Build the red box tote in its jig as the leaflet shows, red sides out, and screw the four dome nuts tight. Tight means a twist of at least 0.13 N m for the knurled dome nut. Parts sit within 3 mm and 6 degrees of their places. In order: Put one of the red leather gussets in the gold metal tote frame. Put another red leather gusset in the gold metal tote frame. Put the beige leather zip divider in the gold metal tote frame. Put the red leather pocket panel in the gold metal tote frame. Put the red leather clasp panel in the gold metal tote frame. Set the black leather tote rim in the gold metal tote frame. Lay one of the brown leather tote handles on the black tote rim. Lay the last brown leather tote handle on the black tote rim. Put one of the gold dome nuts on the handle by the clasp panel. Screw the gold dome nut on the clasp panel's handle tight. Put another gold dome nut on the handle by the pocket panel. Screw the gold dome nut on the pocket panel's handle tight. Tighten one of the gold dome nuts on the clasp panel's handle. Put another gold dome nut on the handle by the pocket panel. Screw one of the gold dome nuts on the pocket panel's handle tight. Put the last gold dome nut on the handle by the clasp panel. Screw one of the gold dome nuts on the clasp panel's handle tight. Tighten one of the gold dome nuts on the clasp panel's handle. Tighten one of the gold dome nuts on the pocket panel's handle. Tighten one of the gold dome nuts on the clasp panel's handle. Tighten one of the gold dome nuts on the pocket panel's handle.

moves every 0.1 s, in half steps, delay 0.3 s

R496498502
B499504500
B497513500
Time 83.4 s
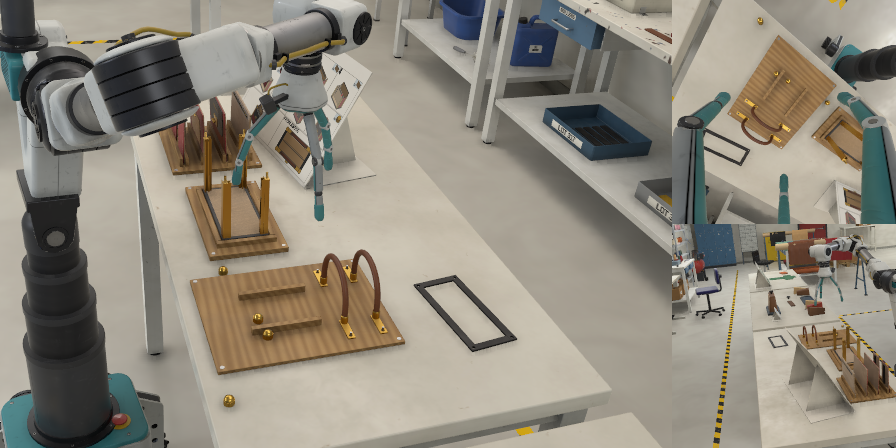C531 R492665542502600498459503591175t500404700i583548700m417548700e452590466

B495526500
B493539500
B491550500
B489558500
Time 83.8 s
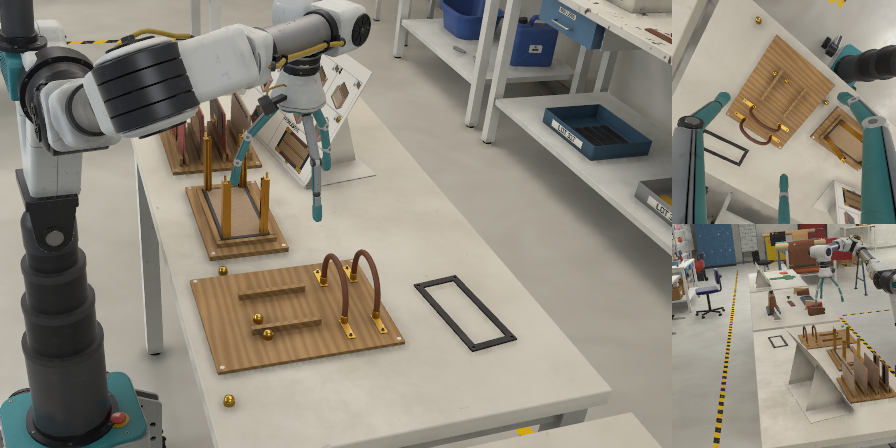C531 R491666543501600499459502591175t500404700i583548700m417548700e450589468

B487563500
B487564500
B487563500
B488560499
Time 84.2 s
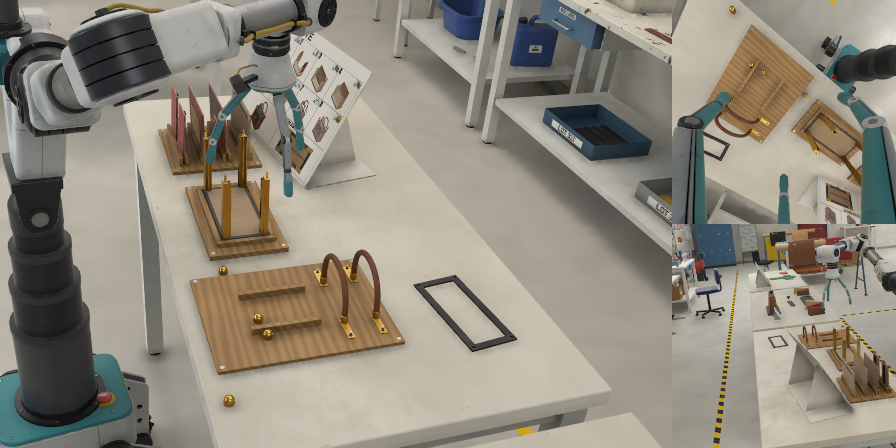C531 R477665562501600498459502591175t500404700i583548700m417548700e439587485

R504500494 B489554500
B491545500
B493534500
B496521500
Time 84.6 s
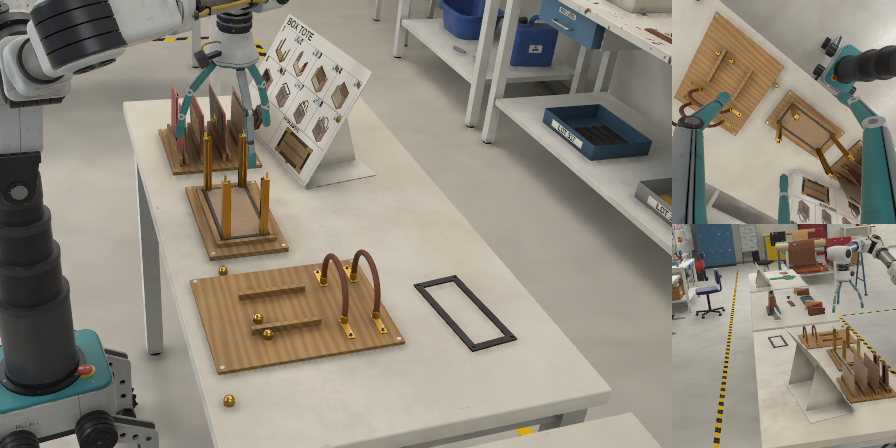C531 R460665583502600498459503591175t500404700i583548700m417548700e422589505

hold
hold
hold
hold
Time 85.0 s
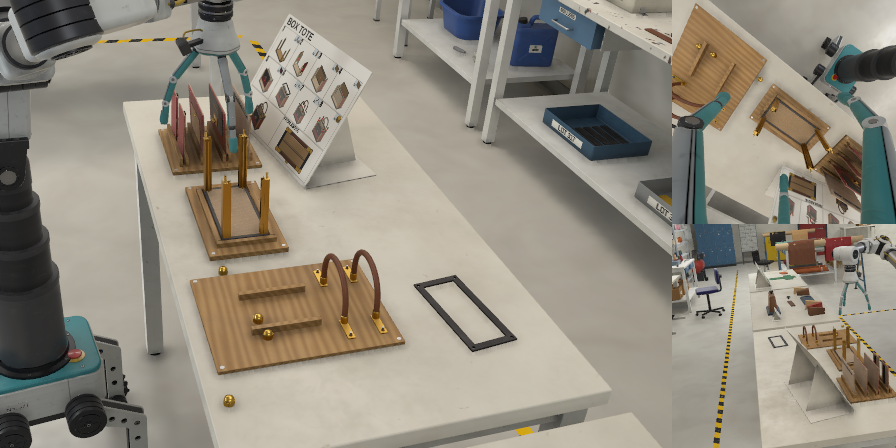C531 R453664594502600498459503591175t500404700i583548700m417548700e413591516

hold
hold
R495494508 B500500500
R496488504e492488499
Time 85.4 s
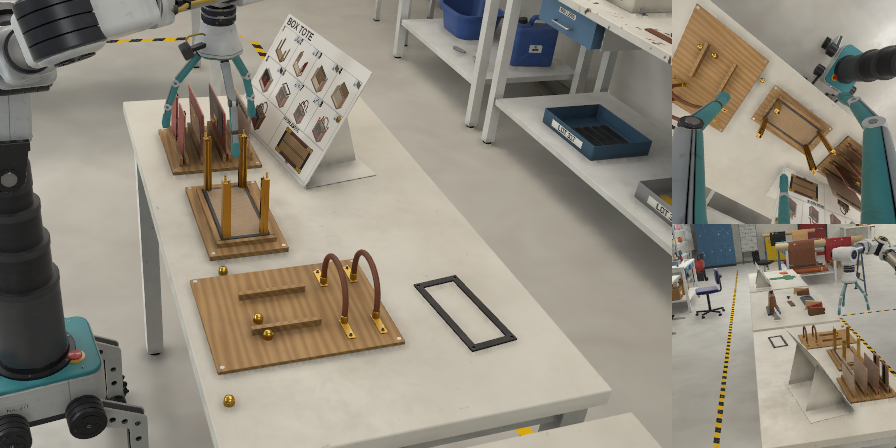C531 R454665591501600499459502591175t500404700i583548700m417548700e413591515

R496476500e484466499
R496460498e476438504
R494444500e474422506
R496432502e473414510
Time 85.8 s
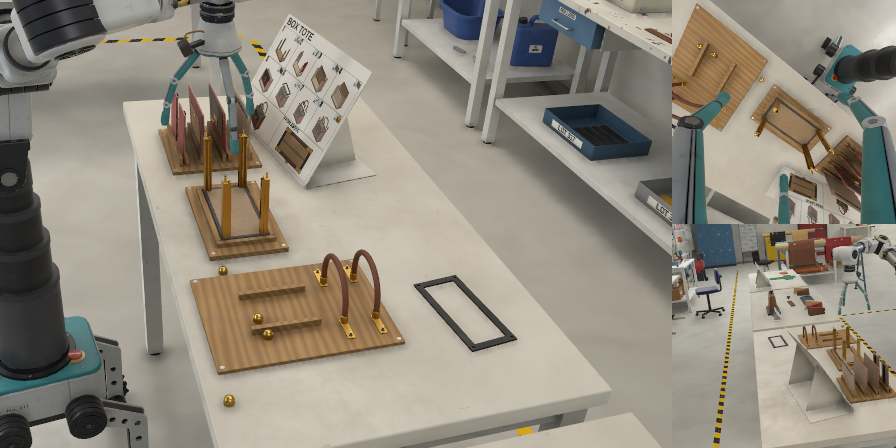C531 R454664592501600498459503591175t500404700i583548700m417548700e413589517

R498436502e478424507
R498444502e484434505
R498450502e488440501
R498450500e490440501
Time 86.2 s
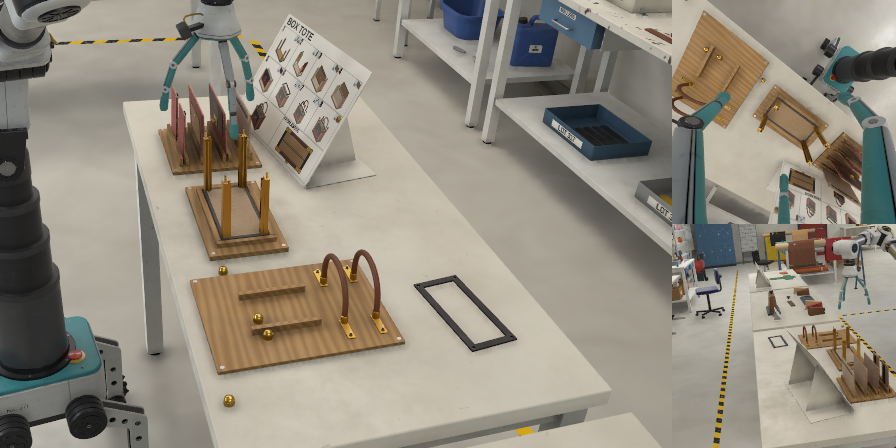C531 R453656592501600498459502591175t500404700i583548700m417548700e409577519

R498446500e488436501
R498446502e490436501
R498444502e490434503
R498444502e490436503
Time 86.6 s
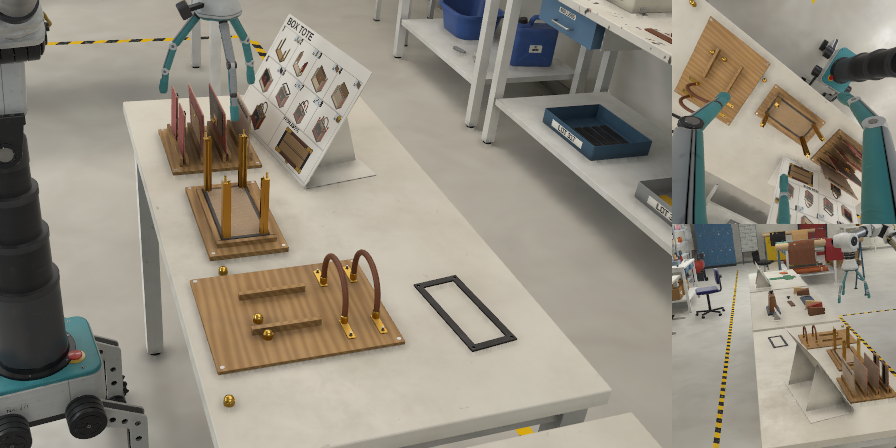C531 R453647592501600498459502591175t500404700i583548700m417548700e407565520

R498446502e490438503
R496448502e490440503
R496448502e490440503
R496448502e490438505
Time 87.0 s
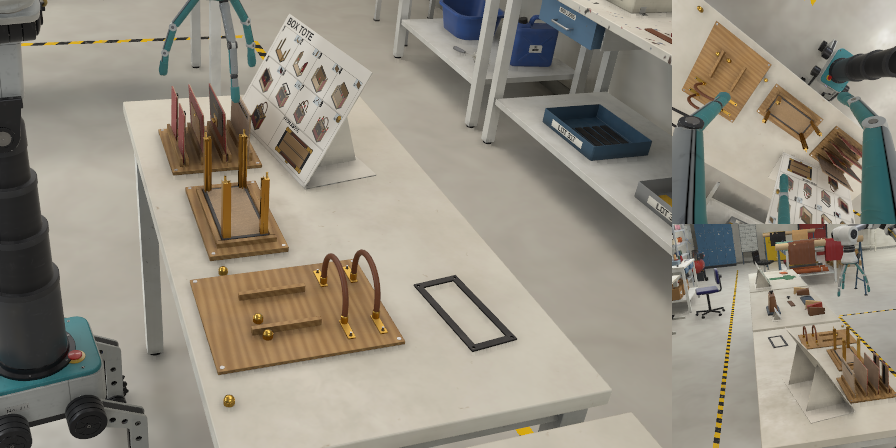C531 R454639592501600498459502591175t500404700i583548700m417548700e405553522

R496454502e492438505
R496464502e492442505
hold
Re494480500
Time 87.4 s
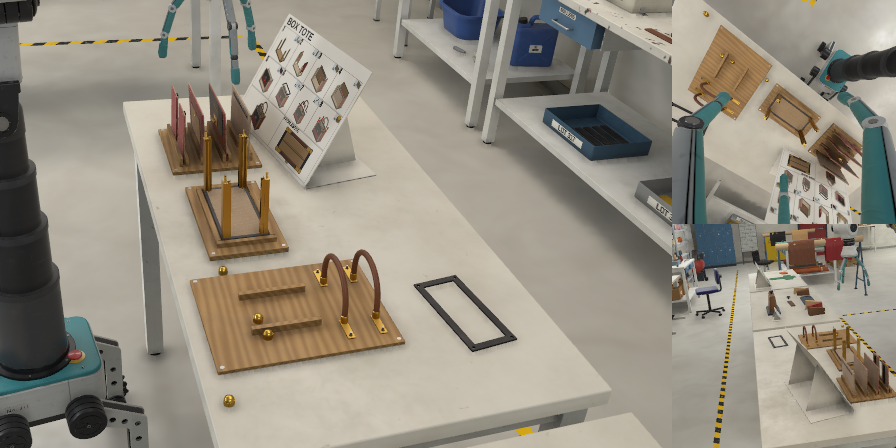C531 R454631592501600498459502591175t500404700i583548700m417548700e404542524

hold
R498496500
hold
hold
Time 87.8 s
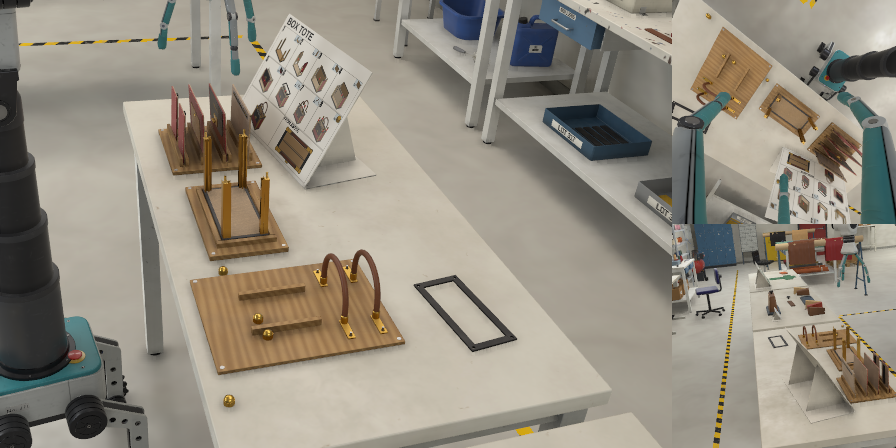C531 R453628592501600498459502591175t500404700i583548700m417548700e403534525

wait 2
R496496498502502500500
R498496494
R497498488504504500500
R497498482506504500500
R497498478508504499500
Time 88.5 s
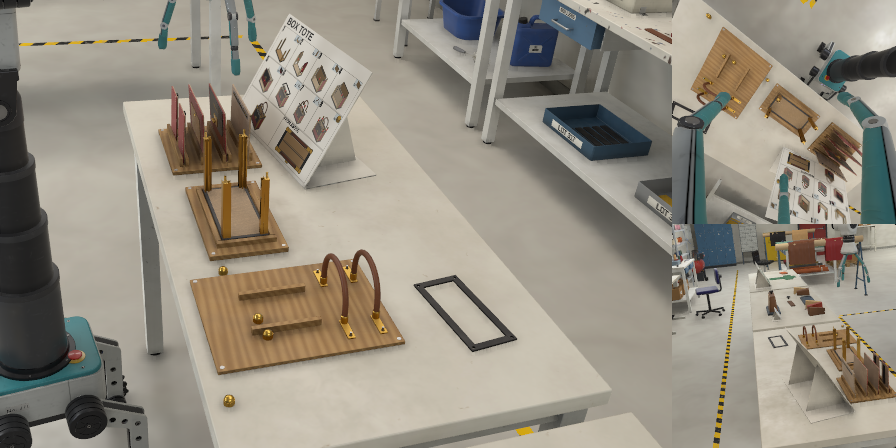C531 R454627592501600498459502591175t500404700i583548700m417548700e402534525

R494500474508504499500
R494502472510506499500
R492504472510506501500
R492508472512506501500
